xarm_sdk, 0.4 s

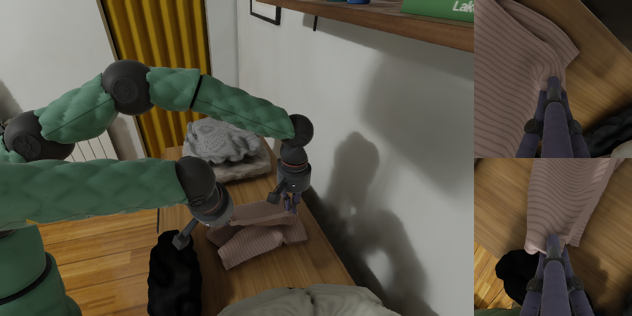R 381 478 170, -12 44 -89, 94 33 4, 8. L 499 640 119, 6 2 -100, 94 34 6, 8. Camera 632 164 645, -44 67 -59, 85 53 -3
right.set_servo_cartesian([380.7, 478.3, 169.7, 177.4, -26.9, 110.6])
right.set_gripper_position(68)
left.set_servo_cartesian([498.7, 640.0, 119.3, 176.3, 0.2, 109.7])
left.set_gripper_position(66)

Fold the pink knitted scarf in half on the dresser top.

right.set_servo_cartesian([369.4, 483.9, 231.2, 178.2, -26.0, 110.8])
right.set_gripper_position(40)
left.set_servo_cartesian([494.1, 658.5, 215.9, 166.6, 0.8, 109.7])
left.set_gripper_position(70)
